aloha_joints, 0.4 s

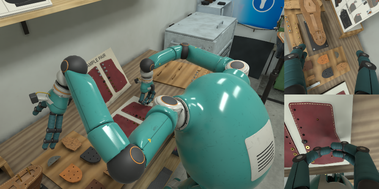R joints 115 27 -71 103 -88 93 -4, 380 81 884, 0 -1 -100, 25 -97 0, 1, tips 0 -11 130, 12 6 130, -12 9 131. L joints 117 146 -62 119 -94 104 -5, 244 625 1129, 19 54 -82, 98 -7 19, 126, tips 0 75 145, 12 -74 147, -12 -74 147. Torso joints 392. Base. Camera -338 676 1611, 64 -50 -58, -62 -79 0
[2.042, 2.556, -1.082, 2.077, -1.638, 1.821, -0.095, 1.00, 0.000, 0.075, 0.145, 0.012, -0.074, 0.147, -0.012, -0.074, 0.147, 2.009, 0.463, -1.246, 1.792, -1.536, 1.625, -0.066, 0.01, 0.000, -0.011, 0.130, 0.012, 0.006, 0.130, -0.012, 0.009, 0.131, 0.392, 0.000, 0.000, 0.000]

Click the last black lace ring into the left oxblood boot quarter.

[2.043, 2.556, -1.082, 2.077, -1.638, 1.820, -0.095, 1.00, 0.000, 0.075, 0.145, 0.012, -0.074, 0.147, -0.012, -0.074, 0.147, 2.104, 0.149, -1.255, 1.462, -1.550, 1.611, -0.274, 0.00, 0.000, -0.008, 0.128, 0.012, 0.006, 0.129, -0.012, 0.005, 0.129, 0.392, 0.000, 0.000, 0.000]
